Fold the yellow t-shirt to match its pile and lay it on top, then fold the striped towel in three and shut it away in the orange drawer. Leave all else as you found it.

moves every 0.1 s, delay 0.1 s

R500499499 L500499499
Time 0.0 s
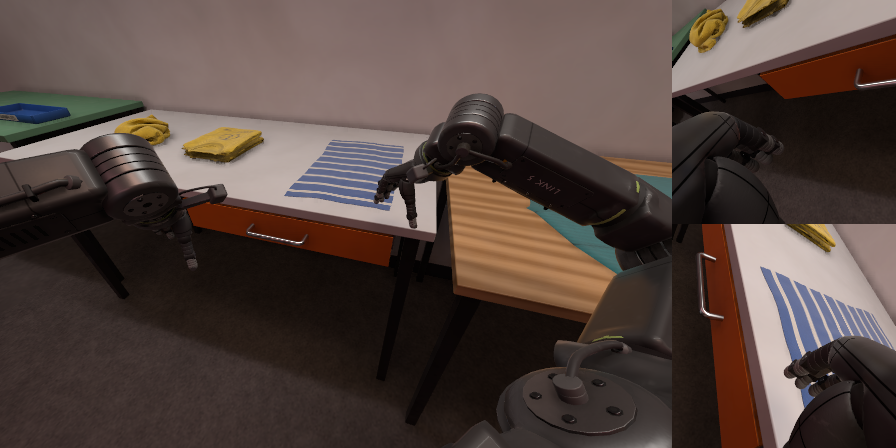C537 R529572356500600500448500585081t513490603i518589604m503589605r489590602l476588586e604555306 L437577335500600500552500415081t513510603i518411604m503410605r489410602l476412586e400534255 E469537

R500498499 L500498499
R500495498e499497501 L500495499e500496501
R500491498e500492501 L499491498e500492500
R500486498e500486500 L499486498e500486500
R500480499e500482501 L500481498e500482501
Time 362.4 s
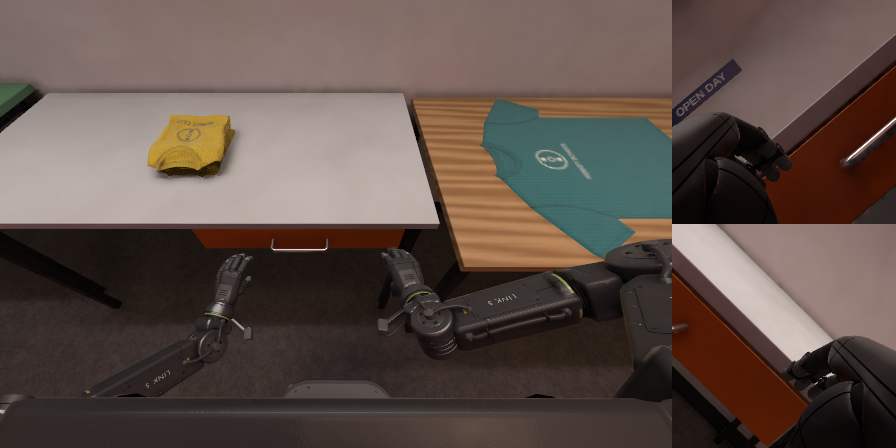C555 R533645314494590542486457589081t512491603i518588605m503589606r489588602l476587586e608584281 L441662325513560579490580441061t513497605i518423606m504424606r490425603l477424591e395607231 E500554

R513515481511499502500m500501500e509518473 L499492469496501501500t500510498i500491498l500491496
R513515481511499502500e508516473 L499493469497501501500r500493500l500495498
R514515481510499502500e506516472 L500493470497501501500
R513514482510499501500e505514474 L500493472497501500500l500499499
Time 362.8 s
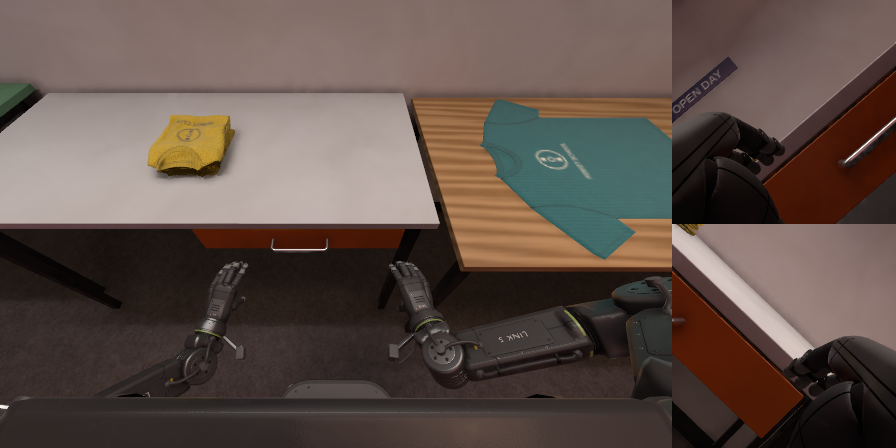C555 R538650309491584554487445583081t512490603i518589604m503590606r489590602l476588586e611590271 L441660314514564576488577437081t513510603i518414605m503411606r490411603l477413586e390601226 E500554

R509510488507499501500e504509481 L500495480
R504505493 L500498490499500500500
hold
hold
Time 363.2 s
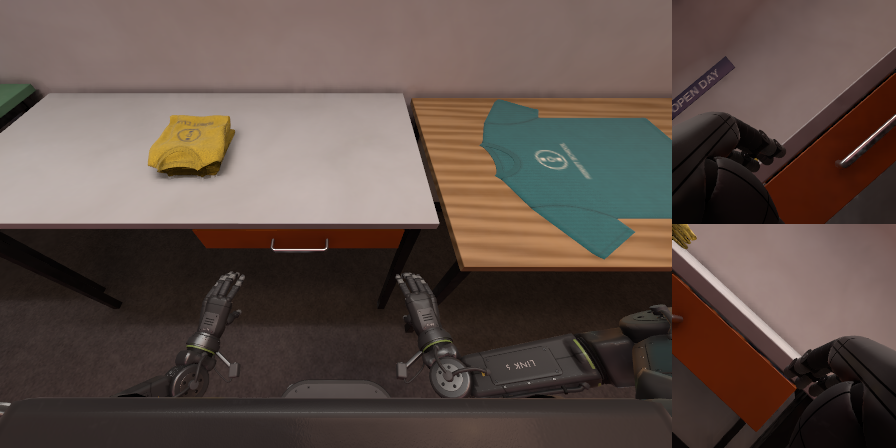C555 R541654305489579560486439578081t512489603i518589604m503590606r489590602l476588586e612592266 L441659308514566574488575436081t513511603i518414605m503411606r490409603l477415587e389598224 E500554

hold
L500499499
hold
hold
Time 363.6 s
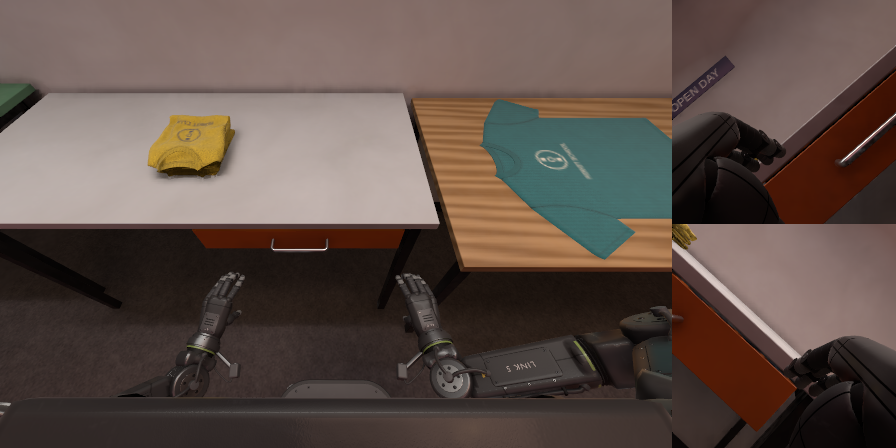C555 R541654305489579560486439578081t512489603i518589604m503590606r489590602l476588586e612592266 L441659308514566574488575435081t513511603i518414605m503411606r490409603l477415587e389598224 E500554

hold
hold
hold
hold
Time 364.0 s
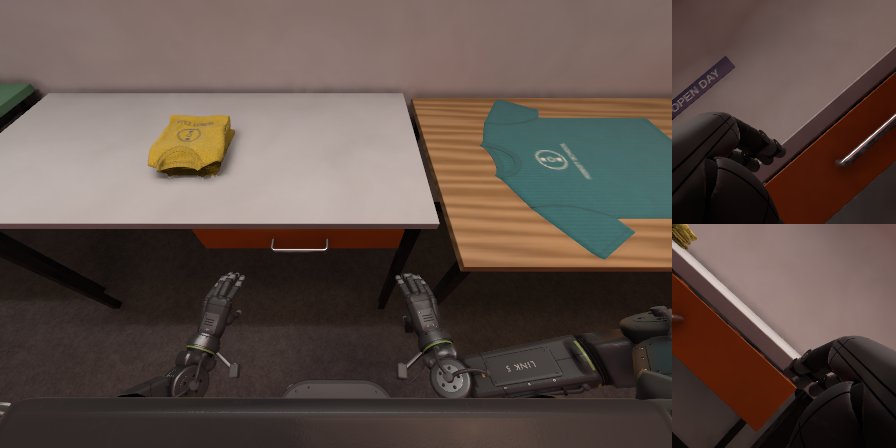C555 R541654305489579560486439578081t512489603i518589604m503590606r489590602l476588586e612592266 L441659308514566574488575435081t513511603i518414605m503411606r490409603l477415587e389598224 E500554

hold
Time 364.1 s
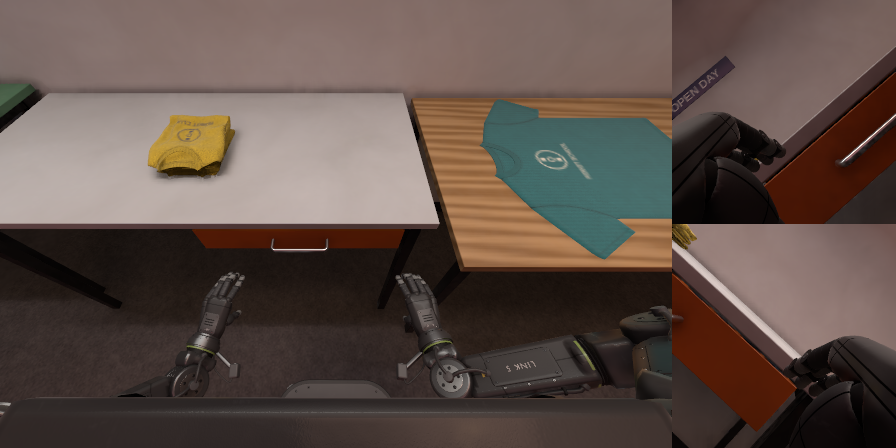C555 R541654305489579560486439578081t512489603i518589604m503590606r489590602l476588586e612592266 L441659308514566574488575435081t513511603i518414605m503411606r490409603l477415587e389598224 E500554

hold
hold
hold
hold
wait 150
done
